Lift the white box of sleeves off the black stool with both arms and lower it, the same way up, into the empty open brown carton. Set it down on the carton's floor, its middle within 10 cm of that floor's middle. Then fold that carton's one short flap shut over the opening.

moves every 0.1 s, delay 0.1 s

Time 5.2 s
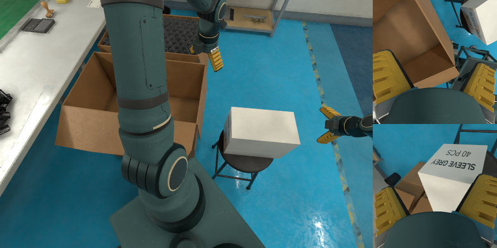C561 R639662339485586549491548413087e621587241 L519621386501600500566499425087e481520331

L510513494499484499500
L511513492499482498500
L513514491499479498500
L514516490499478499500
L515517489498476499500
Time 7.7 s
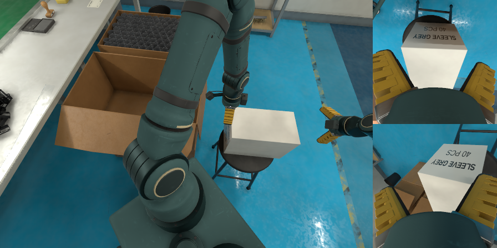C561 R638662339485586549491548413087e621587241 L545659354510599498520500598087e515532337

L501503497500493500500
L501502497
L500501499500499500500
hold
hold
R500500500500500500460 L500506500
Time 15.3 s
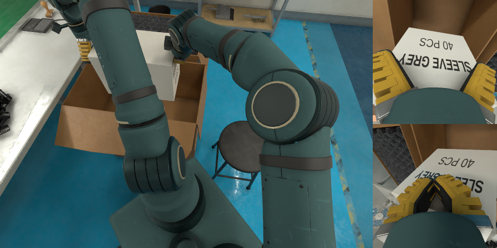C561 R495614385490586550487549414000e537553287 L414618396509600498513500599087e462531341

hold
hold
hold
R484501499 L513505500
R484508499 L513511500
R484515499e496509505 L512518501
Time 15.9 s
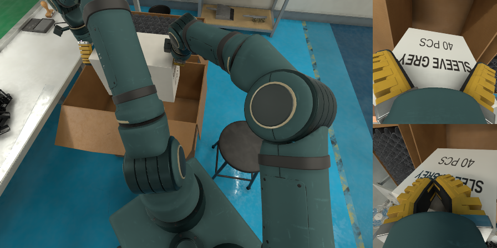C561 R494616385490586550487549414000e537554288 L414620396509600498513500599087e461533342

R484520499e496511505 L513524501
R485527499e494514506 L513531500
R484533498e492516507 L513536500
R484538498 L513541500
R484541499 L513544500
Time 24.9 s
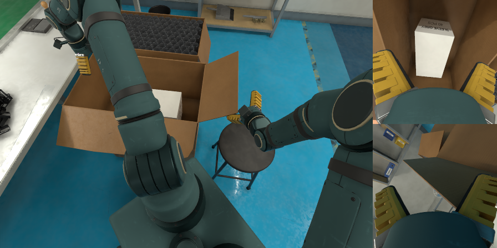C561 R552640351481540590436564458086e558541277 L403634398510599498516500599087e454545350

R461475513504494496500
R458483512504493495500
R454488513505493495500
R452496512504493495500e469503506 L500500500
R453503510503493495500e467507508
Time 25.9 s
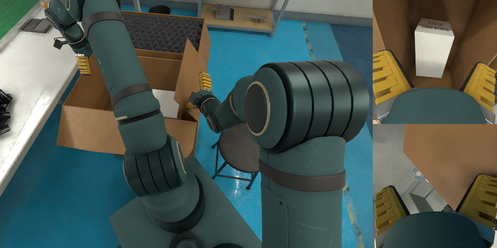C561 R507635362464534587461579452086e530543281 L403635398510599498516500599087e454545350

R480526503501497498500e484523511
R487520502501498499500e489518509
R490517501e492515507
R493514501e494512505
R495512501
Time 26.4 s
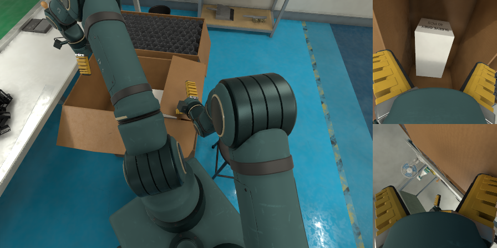C561 R497647364460534585467581452086e522554287 L403635398510599498516500599087e454545350

R496510500
R497508500
R497506500
hold
hold
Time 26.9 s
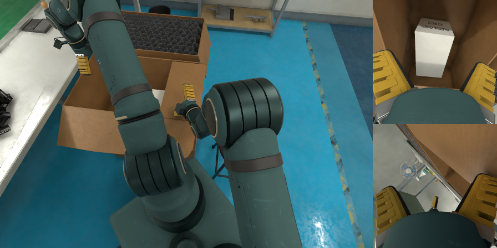C561 R495651364461534585467582452086e521558288 L403634398510599498516500599087e454545350

hold
R501496499500500500503
R503488499
R507476499e505480491
R511467498e508473487
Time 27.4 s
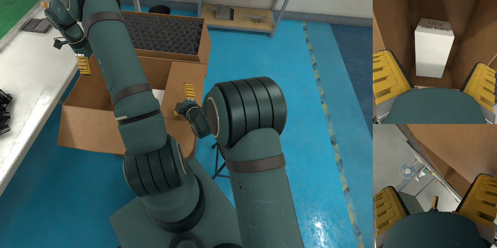C561 R496649364461535585468581452087e522556287 L403635398510599498516500599087e454545349

R518464495e515469485
R527465492e522469484
R536469489e527471483
R542474485e531475483
R544478483e533478483
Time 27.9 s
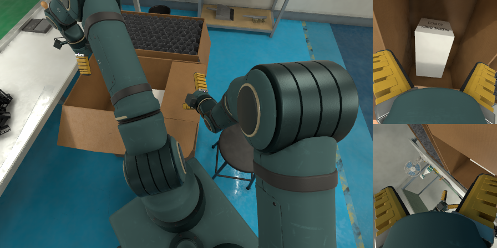C561 R507632361461534585467582452087e530540279 L403635398510599498516500599087e454545350

R544480484e533480483
R539483485e529484484
R534485487e524487485
R526489490e518490488
R517492494e512494491
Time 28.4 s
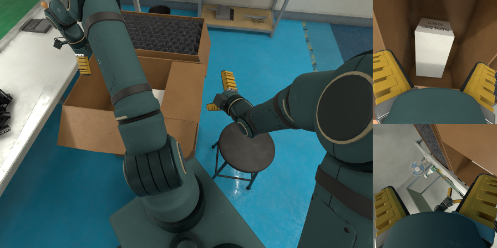C561 R528622352461534585467581452087e546531271 L403635398510599498516500599087e454545350

R508497497
hold
hold
R500500501
hold
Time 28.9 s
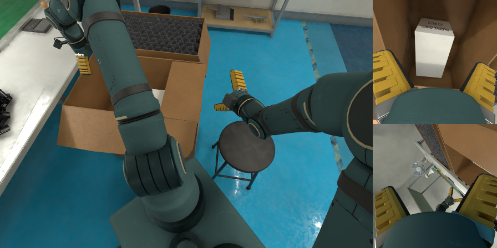C561 R533619350461534585467581452087e549529268 L403634398510599498516500599087e454545349

R500500500
hold
hold
hold
hold
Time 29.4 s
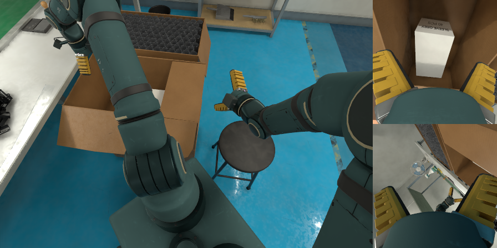C561 R533619351461534585467581452087e549529268 L403634398510599498516500599087e454545349

hold
hold
hold
hold
hold
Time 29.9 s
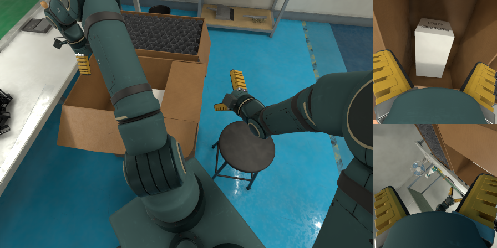C561 R533619351461534585467581452087e549529268 L403634398510599498516500599087e454545349

done
